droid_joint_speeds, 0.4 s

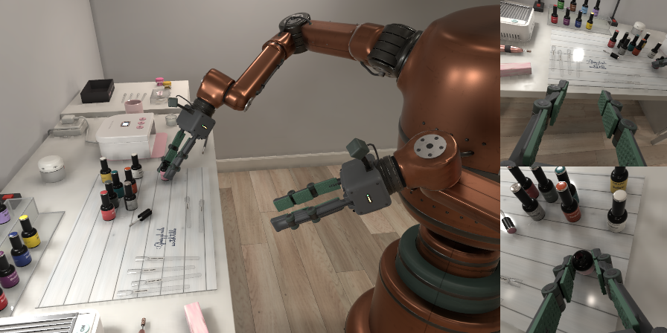R joints -53 76 35 120 52 -35 -139, 436 -691 36, 61 -18 -77, -28 -96 0, 28. L joints 75 26 -79 120 13 -54 66, 523 -256 129, 44 -77 -47, -87 -50 0, 50. Torso joints 260. Camera 1014 41 532, -70 -54 -48, -61 79 0

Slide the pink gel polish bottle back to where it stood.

[0.00, -0.01, 0.00, 0.00, -0.01, 0.00, 0.01, 1.00, 0.00, 0.00, 0.00, 0.00, 0.00, 0.00, 0.00, 0.64, 0.000]
